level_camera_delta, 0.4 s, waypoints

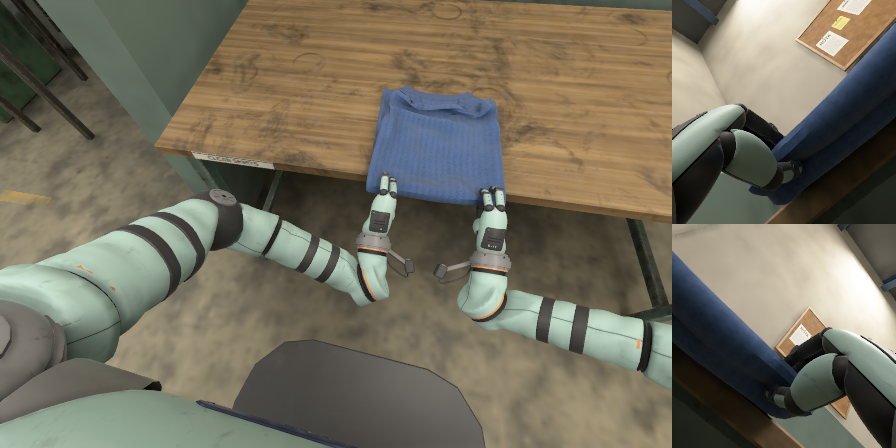R 267 489 320, 19 28 94, 6 -96 28, 6, tips 13 29 103, 18 47 105, 3 48 104. L 87 489 356, 19 28 94, -6 96 -27, 4, tips 13 -30 104, 17 -46 105, 3 -47 105. Base. Head 14 52. Camera 511, -4 88 48, 100 4 0

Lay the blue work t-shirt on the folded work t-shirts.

R500477502487500502494t501513495i499492496m500496498 L500478502487500503496t501486495i500511496m501504498 B500500500 E500500
